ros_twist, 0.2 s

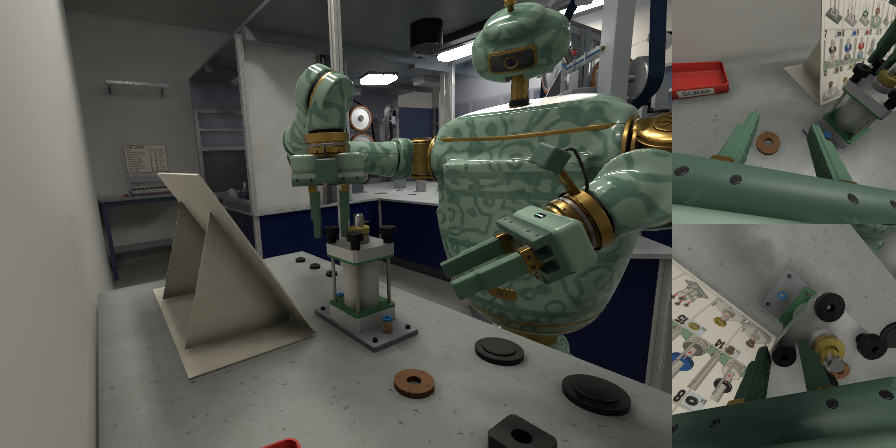R 527 -119 1013, 1 0 -100, -70 71 0, 32. L 532 111 985, 60 -67 -44, -74 -67 0, 57. Base. Camera 893 317 1125, -64 -74 -18, -75 66 -5

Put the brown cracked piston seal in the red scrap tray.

right_twist: {linear: {x: -0.001, y: -0.001, z: 0.092}, angular: {x: 0.00, y: 0.00, z: 0.04}}
right_gripper: {position: 0.032}
left_twist: {linear: {x: 0.000, y: 0.000, z: 0.000}, angular: {x: 0.00, y: 0.00, z: 0.00}}
left_gripper: {position: 0.057}
cmd_vel: {linear: {x: 0.000, y: 0.000}, angular: {z: 0.00}}
